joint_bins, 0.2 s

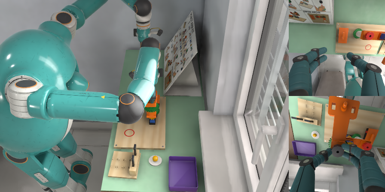R joints 104 34 -67 97 90 -96 -16, 440 21 227, 0 0 -100, -19 98 0, 21, tips 0 -19 144, 12 19 146, -12 19 146. L joints 91 87 -59 124 -78 92 -30, 397 270 262, 0 0 -100, 0 -100 0, 50, tips 0 34 145, 12 -33 146, -12 -33 146. Torso joints 439. Base. Camera 494 -1020 1114, -6 76 -65, 100 6 -3

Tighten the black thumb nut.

127 128 129 128 127 127 213 13 128 128 128 128 128 128 128 128 128 128 128 128 128 128 128 128 102 128 128 128 128 128 128 128 128 128 128 128 128 128
